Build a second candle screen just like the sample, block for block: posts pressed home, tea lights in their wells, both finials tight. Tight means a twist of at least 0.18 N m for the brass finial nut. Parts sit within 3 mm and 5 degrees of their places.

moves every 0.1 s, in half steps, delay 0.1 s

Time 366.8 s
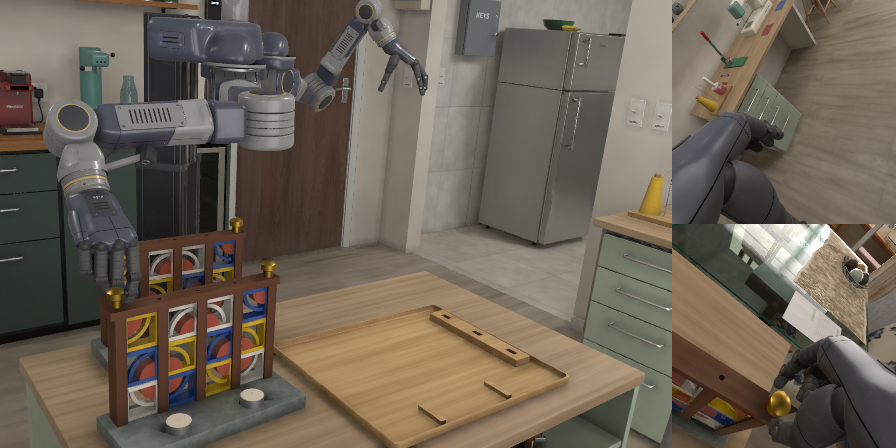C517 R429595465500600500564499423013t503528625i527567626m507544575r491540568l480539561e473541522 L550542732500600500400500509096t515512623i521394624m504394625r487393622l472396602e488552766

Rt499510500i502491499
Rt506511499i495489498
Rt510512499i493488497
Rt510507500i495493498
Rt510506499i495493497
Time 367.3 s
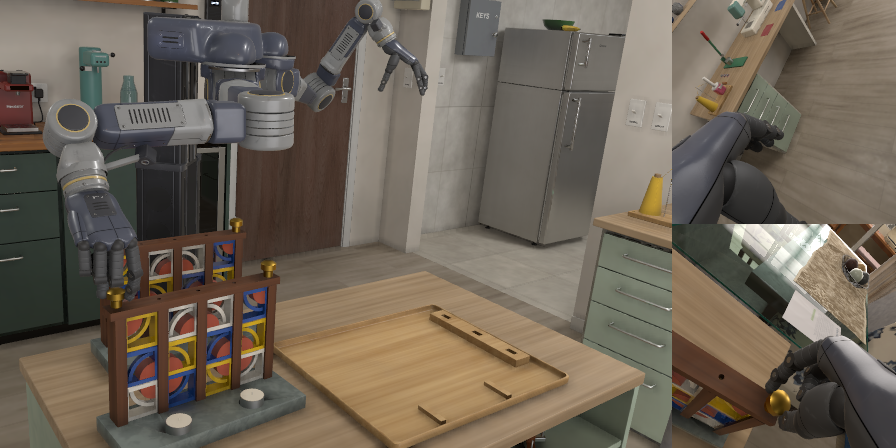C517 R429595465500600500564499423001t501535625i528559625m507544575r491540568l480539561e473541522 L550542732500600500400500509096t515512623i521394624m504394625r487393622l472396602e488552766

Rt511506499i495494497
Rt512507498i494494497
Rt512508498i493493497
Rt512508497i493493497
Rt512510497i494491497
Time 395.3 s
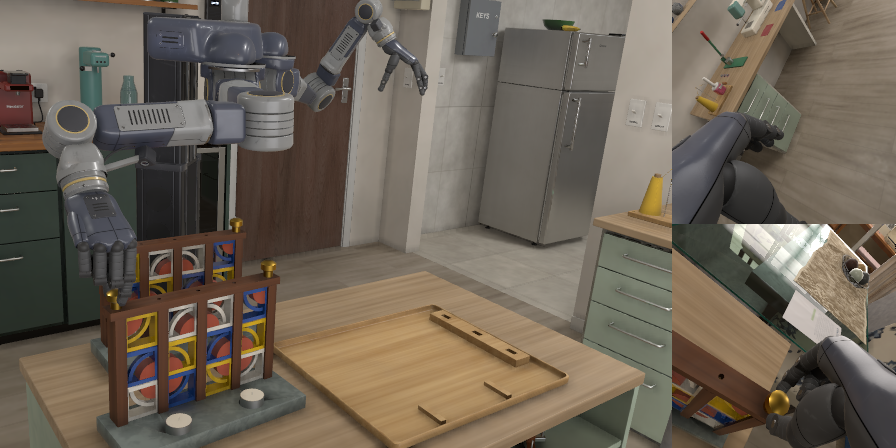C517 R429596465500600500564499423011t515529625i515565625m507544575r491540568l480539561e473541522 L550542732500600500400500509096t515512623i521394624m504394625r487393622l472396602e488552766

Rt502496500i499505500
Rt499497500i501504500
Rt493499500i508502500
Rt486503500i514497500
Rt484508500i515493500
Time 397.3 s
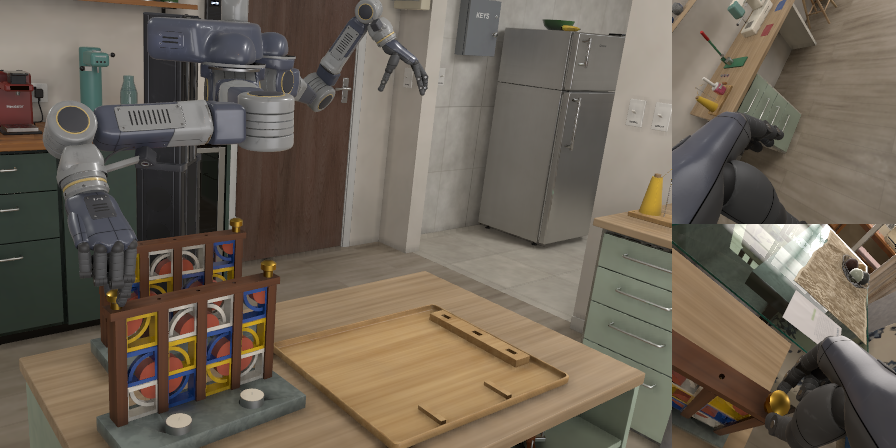C517 R429596465500600500564499423011t516529625i515565625m507544575r491540568l480539561e473541522 L550542732500600500400500509096t515512623i521394624m504394625r487393622l472396602e488552766

Rt501496500i500505500
Rt496498500i505503500
Rt488501500i511499500
Rt483506500i515495500
Rt485508500i513493500
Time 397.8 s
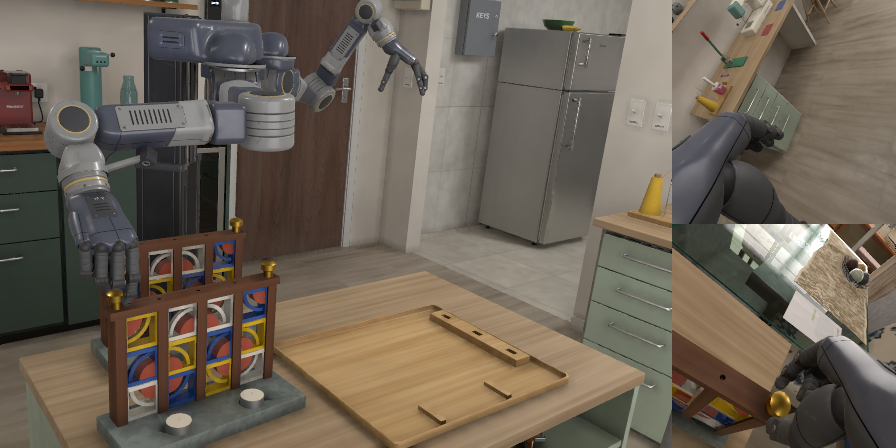C517 R429596465500600500564499423015t509526625i522569626m507544575r491540568l480539561e473541522 L550542732500600500400500509096t515512623i521394624m504394625r487393622l472396602e488552766

Rt495509499i506492499
Rt504511499i498490498
Rt510512498i493488497
Rt510507500
Rt510506499i495493498
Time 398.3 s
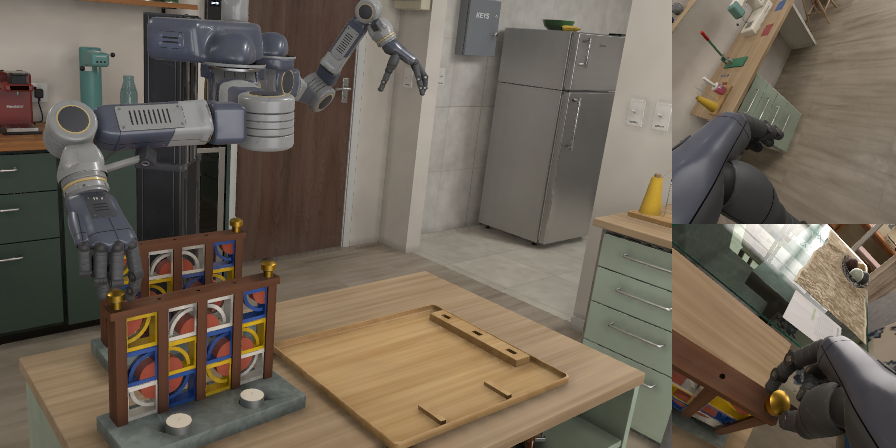C517 R429596465500600500564499423000t501536624i529558625m507544575r491540568l480539561e473541522 L550542732500600500400500509096t515512623i521394624m504394625r487393622l472396602e488552766

Ri495494498
Rt511507498i494494497
Rt512507498i494494497
Rt513508498i494493497
Rt513509497i494492497
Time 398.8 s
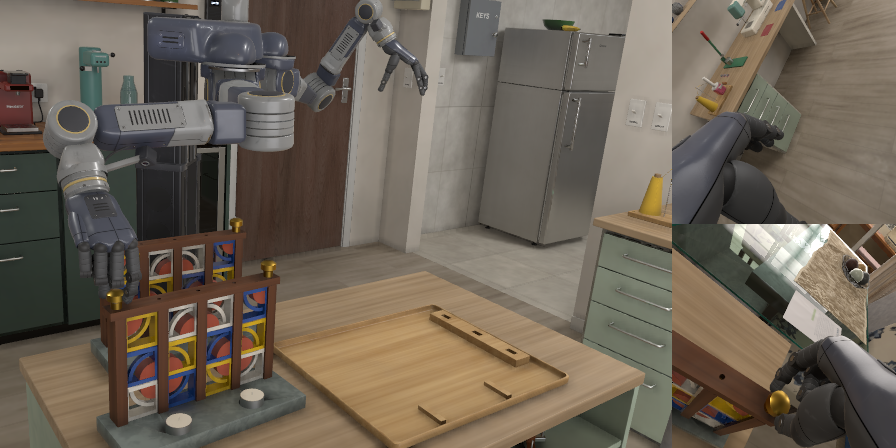C517 R429596465501600500564499423007t506531624i523562625m507544575r491540568l480539561e473541522 L550542732500600500400500509096t515512623i521394624m504394625r487393622l472396602e488552766

Rt513511497i494491497
hold
Rt507512497i498491497
Rt505506498i499496499
Rt505498499i499503500
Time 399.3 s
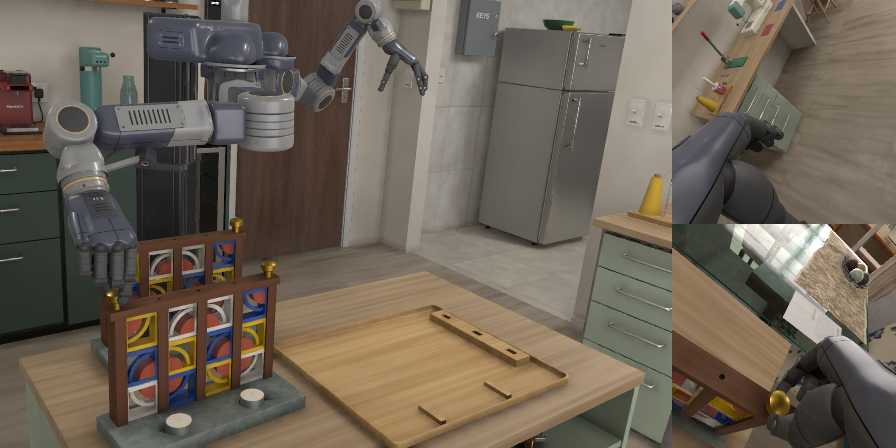C517 R429596465501600500564499423010t512529625i516564625m507544575r491540568l480539561e473541522 L550542732500600500400500509096t515512623i521394624m504394625r487393622l472396602e488552766

Rt505496500i499505500
Rt503497500i499505500
Rt500498500i500503500
hold
Rt498499500i501501500
Rt500500501i499500500
Rt499499500i500499500m500500499r500500499l500500499
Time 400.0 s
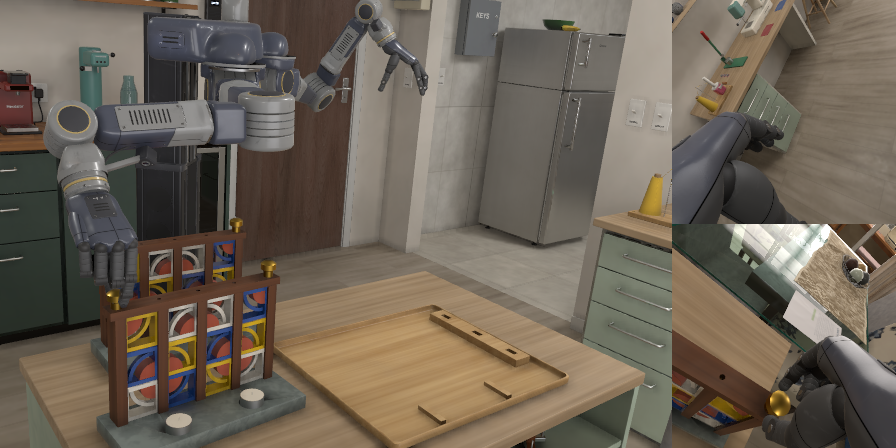C517 R429596465500600500564499423018t516525625i515570625m507544575r491540568l480539561e473541522 L550542732500600500400500509096t515512623i521394624m504394625r487393622l472396602e488552766

Ri500499500r499500498
Rl499500499
R498494500502500500500
R498486500
R498482502
R498482502
R498488500
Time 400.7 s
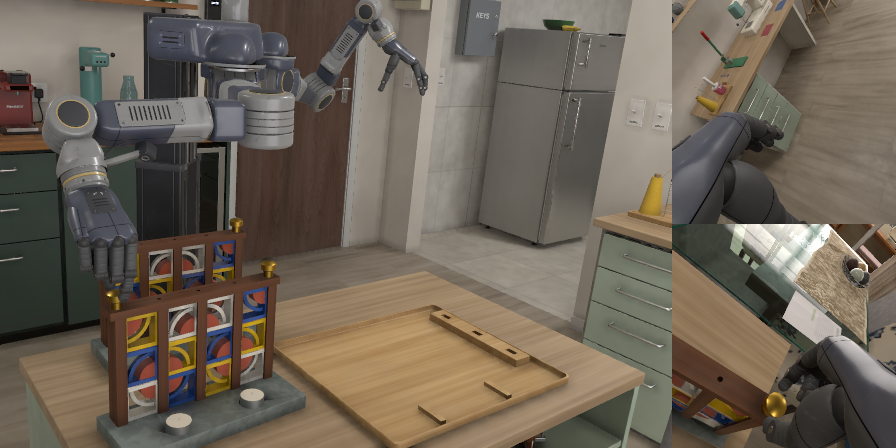C517 R429594465501600500563500423018t515524624i515569625m507544575r490540566l478539560e473540522 L550542732500600500400500509096t515512623i521394624m504394625r487393622l472396602e488552766

hold
hold
hold
Rt500498501i500504501m499499502
Rt499488502i500511502m499501516
Rt500476501i502523501m498520539
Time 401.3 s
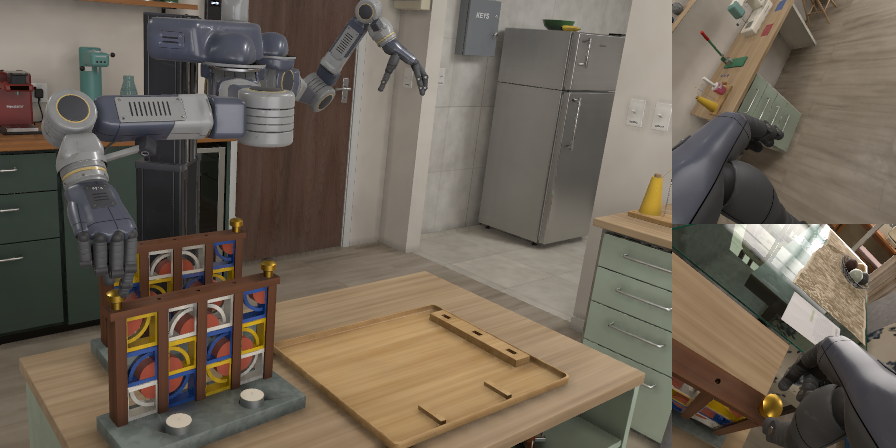C517 R429592465500600501564500423020t515523625i515571626m506544576r490540566l478539560e473539522 L550542732500600500400500509096t515512623i521394624m504394625r487393622l472396602e488552766

Rt500471499i506530499m498544547
Rt501478498i507524498m498552534
Rt500486497i506513497m502544512
Rt500493498i503505498m502524501
Rm502512499
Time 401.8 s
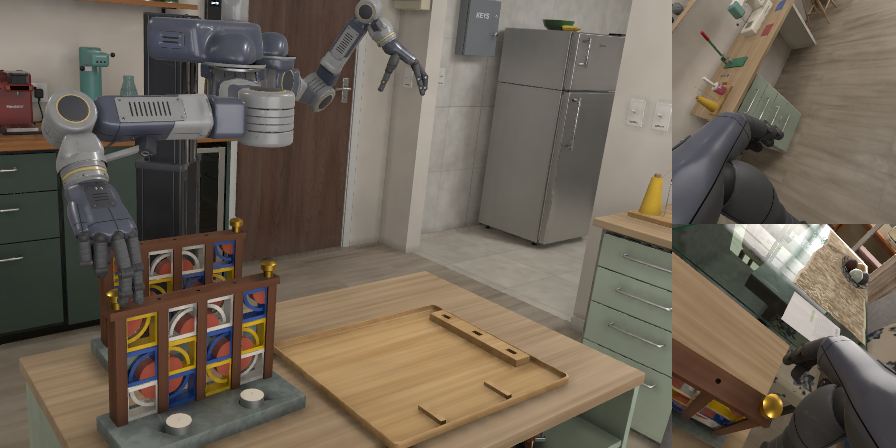C517 R429592465500600501564500423095t515491624i523604625m505598626r490540566l478539560e473539522 L550542732500600500400500509096t515512623i521394624m504394625r487393622l472396602e488552766

Ri501500501
hold
Ri500499501
Ri500501500
Rt500510501i500491501m500494500
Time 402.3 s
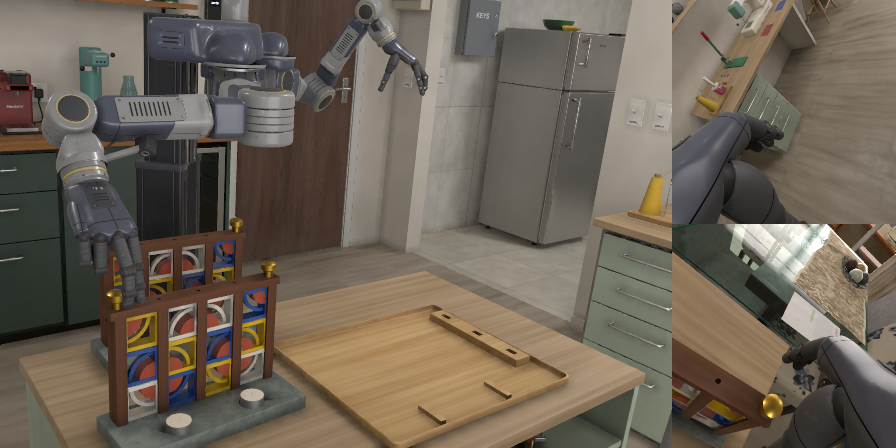C517 R429592465500600501564500423096t515488623i524605625m506606625r490540566l478539560e473539522 L550542732500600500400500509096t515512623i521394624m504394625r487393622l472396602e488552766

Rt500516501i500487501m500488500
Rt500514501i500487500m500488500
Rt500512500i500490499m500488500
Rt500513500i500489500m500488500
Rt500513500i500487500m500488500
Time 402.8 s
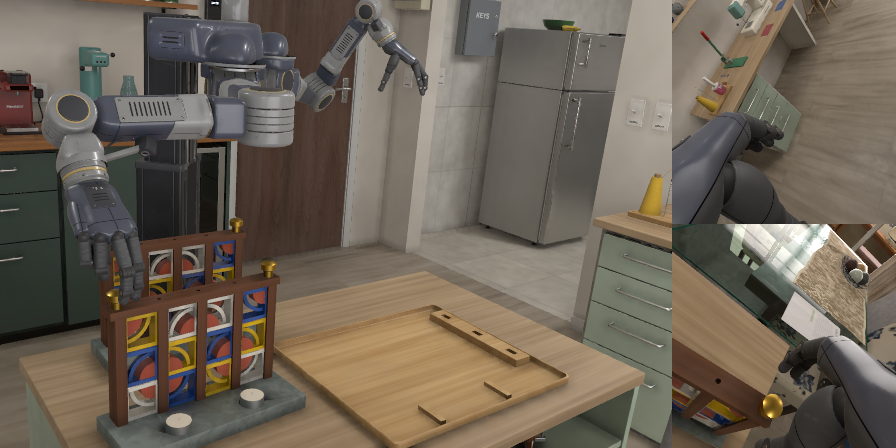C517 R429592465500600501564500423065t515508624i524587625m506589625r490540566l478539560e473539522 L550542732500600500400500509096t515512623i521394624m504394625r487393622l472396602e488552766

Rt500512500i500487500m500488500
Rt500509500i500490500m500488500
Rt500502500i500495500m500495500
Rt500502500i500498500m500495500
Ri500499500m500499500
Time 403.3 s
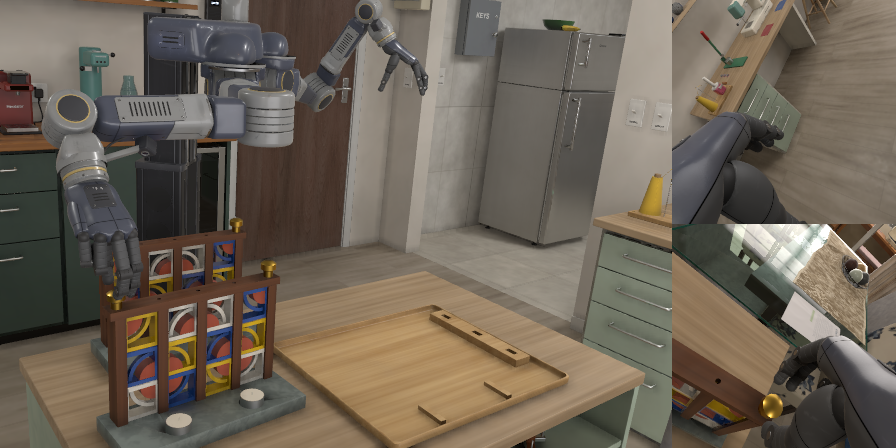C517 R429592465500600501564500423039t515519624i524572625m506574625r490540566l478539560e473539522 L550542732500600500400500509096t515512623i521394624m504394625r487393622l472396602e488552766

Rt500499500
Rt500502500i500498500m500499500
Rt500501500i500499500
Rt500504500i500499500m500498500
Rt500501500i500501500
R498500502
R498506502
R498510502
R498512500
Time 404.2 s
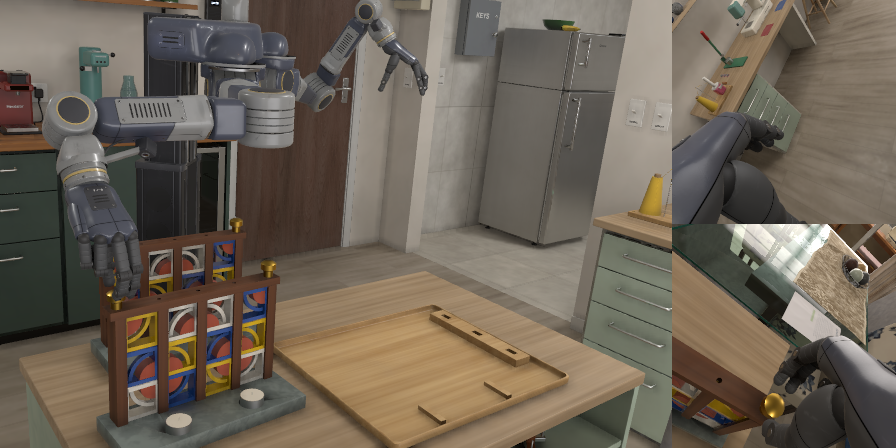C517 R429594465500600501564500423036t515521625i524572625m506572625r490540566l478539560e473540522 L550542732500600500400500509096t515512623i521394624m504394625r487393622l472396602e488552766

R498512500
R498510502
R498508502
hold
hold
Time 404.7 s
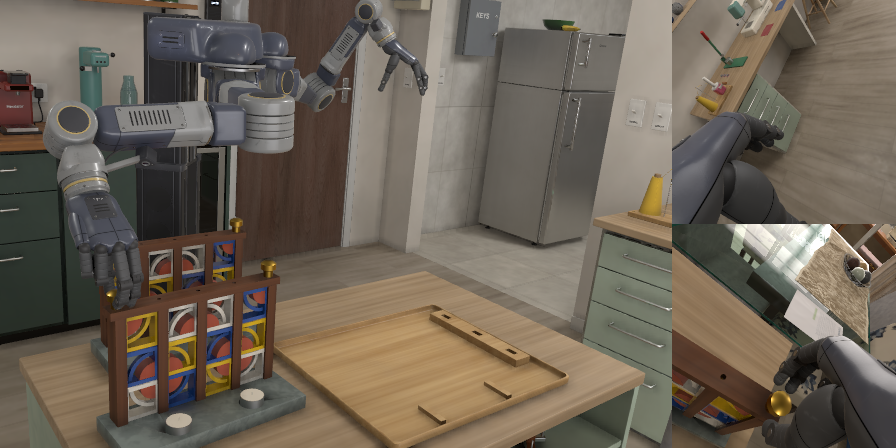C517 R429596465501600501564500423036t515521625i524572625m506572625r490540566l478539560e473542522 L550542732500600500400500509096t515512623i521394624m504394625r487393622l472396602e488552766

Rt500502500i500498500m500498500
Rt500505500i500495500m500495500
hold
Rt500505500i500495500m500495500
Rt500505500i500495500m500495500
Rt500505500i500495500m500495500
